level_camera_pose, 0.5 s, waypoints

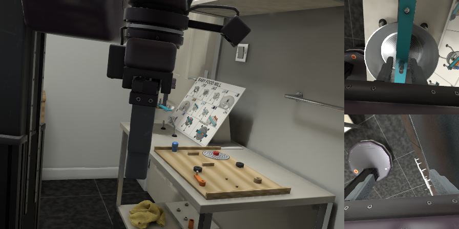R -22 110 357, 0 100 0, 3 0 -100, 110. L -26 222 1441, 0 100 0, 91 0 43, 33. Base. Camera 360, 2 18 98, 99 -13 0
R495528339500600500503500400110 L493556610500600500591500543033 B500500500

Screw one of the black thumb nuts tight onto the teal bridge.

R494528339500600500503500400110 L494548607500600500591500542033
